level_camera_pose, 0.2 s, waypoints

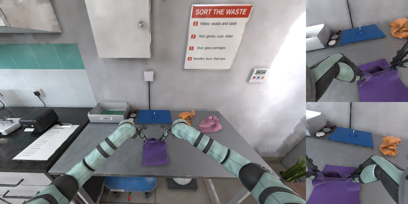R 58 526 448, -55 83 -7, 30 27 91, 0, tips 10 33 105, 18 42 105, 2 42 106. L -49 527 441, 54 84 -10, 25 -27 -93, 0, tips 13 -32 105, 16 -43 106, 4 -41 106. Base. Head 1 27. Camera 598, 0 50 87, 100 0 0
R515631362445583493530527591000t500500500i500500500m500500500 L488632360554584490525473407000t500500500i500500500m500500500 B500500500 E500500

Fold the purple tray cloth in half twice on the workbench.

R515635365442582499540529587000t505523491i498485493m502493496 L488635364557582496535471411000t502478490i500516493m500507496 E501500
